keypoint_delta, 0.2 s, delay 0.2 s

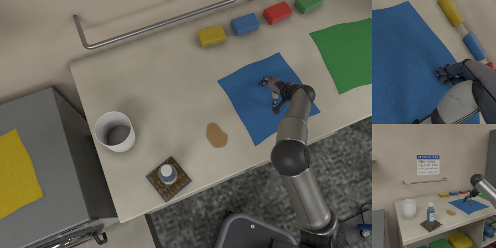R 335 966 453, -1 100 2, -44 -3 90, 81, tips 12 -11 103, 18 89 104, 3 90 105, -10 90 102. Camera 1877, 1 95 32, 100 -1 0

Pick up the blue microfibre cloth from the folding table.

R500503498487499526511500477t500520502i500483501m500484500r500483500
